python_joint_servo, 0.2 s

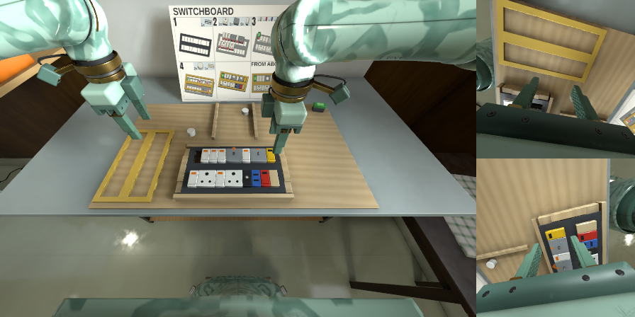R joints 125 29 -99 109 137 -102 21, 479 -92 910, -1 0 -100, -100 0 1, 54. L joints 123 51 -95 109 140 -115 6, 511 241 928, 1 0 -100, 100 1 1, 60. Torso joints 177. Base. Head 0 54. Camera 215 0 1198, 58 0 -81, 0 -100 0
right.servo_j([2.176, 0.505, -1.731, 1.910, 2.392, -1.785, 0.359])
right.gripper.move(0.054)
left.servo_j([2.138, 0.899, -1.657, 1.898, 2.437, -2.004, 0.101])
left.gripper.move(0.060)
torso.move(0.177)
base.move(0.000, 0.000, 0.000)
head.move(0.000, 0.950)

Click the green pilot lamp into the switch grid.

right.servo_j([2.174, 0.503, -1.731, 1.908, 2.391, -1.785, 0.358])
left.servo_j([2.137, 0.897, -1.657, 1.895, 2.437, -2.004, 0.099])
base.move(0.009, 0.000, 0.000)
